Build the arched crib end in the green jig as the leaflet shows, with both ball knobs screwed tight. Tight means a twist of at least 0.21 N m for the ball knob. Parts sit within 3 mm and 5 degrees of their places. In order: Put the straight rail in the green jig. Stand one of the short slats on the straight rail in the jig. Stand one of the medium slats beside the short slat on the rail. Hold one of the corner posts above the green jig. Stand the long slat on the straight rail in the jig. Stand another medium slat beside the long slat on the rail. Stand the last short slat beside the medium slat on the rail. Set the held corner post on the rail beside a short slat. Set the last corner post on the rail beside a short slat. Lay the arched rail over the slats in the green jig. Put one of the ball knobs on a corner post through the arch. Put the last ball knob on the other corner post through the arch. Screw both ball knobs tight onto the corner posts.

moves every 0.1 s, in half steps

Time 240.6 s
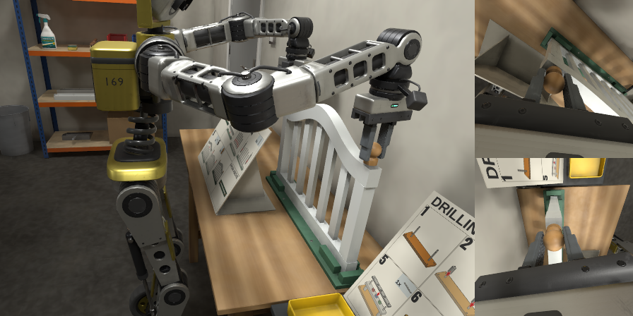C525 R575571406500600500405500468030e510539384 L549571517500600500551500414030e505523574

R500500500500612500500 L500500500500612500500
R500500500500614500500 L500500500500614500500
R500502500500614500500 L500500500500614500500
R500502500500612500500e498496498 L500500500500612500500e502508500
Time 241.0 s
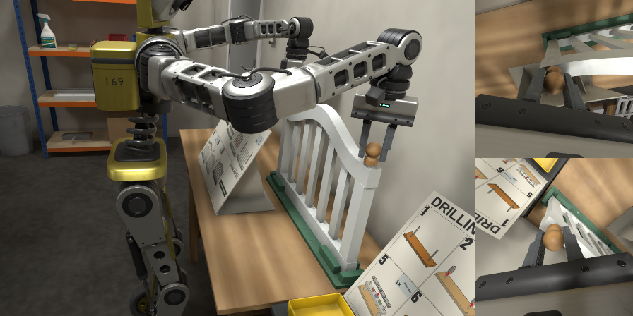C525 R575571406500600499413500549030e510539385 L549572517500600500471500404030e505525574

R500502500500612500500 L500500500500612500500
R500502500500614500500 L500500500500614500500
R500502500500614500500 L500500500500614498500
R500502500500612498500 L500500500500612498500
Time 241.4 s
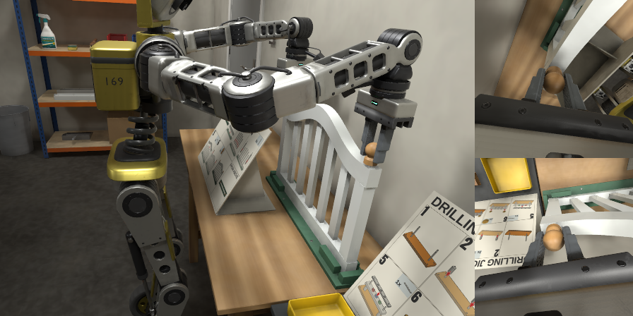C525 R575571406500600500477500597030e510539385 L549572517500600500410500457030e506527574

R500502500500612498500 L500500500500612500500
R500502500500612500500 L502500500502614500500
R500502498500614500500 L500500500500614500500
R500502500500614500500 L500500500500612500500
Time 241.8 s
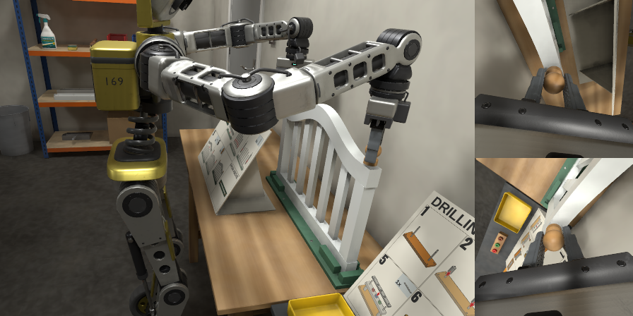C525 R575571406500600499556500583030e510540385 L549572517500600500408500538030e506528574

R500502500500612500500 L500500500500612500500
R502502500500612500500 L502500500500612500500
R502502500500614500500e500498498 L502500500500614500500
R500502500500614500500 L500500500500614500500
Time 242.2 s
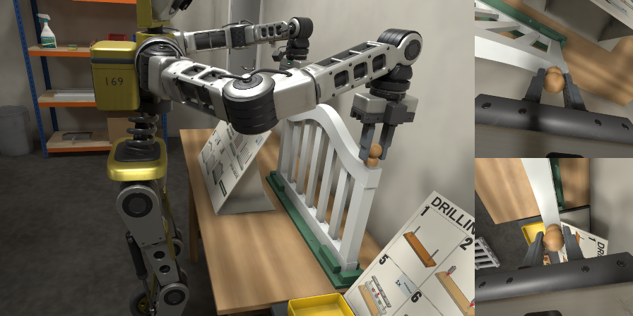C525 R575571406500600499599501514030e511540385 L549572517500600500466500594030e506530574

R500502500500612498500 L500500500500612500500
R500502500500612498500 L500500500500612500500
R500502500500606500500 L500500500500606500500
R500502502500568500500 L500500500500568500500
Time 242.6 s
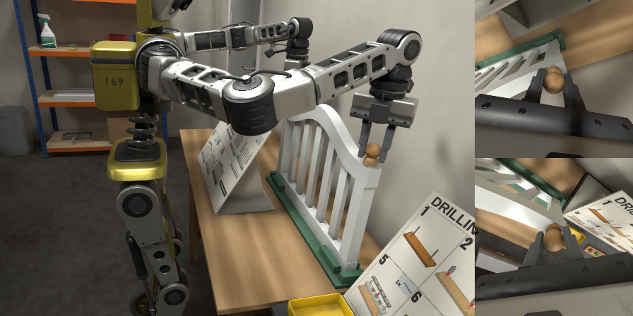C525 R575571406500600500581500441030e510540385 L549572517500600500541500591030e506531574

hold
L500500500500504500500
hold
hold
R500502500500500500515 L502500500500500500515
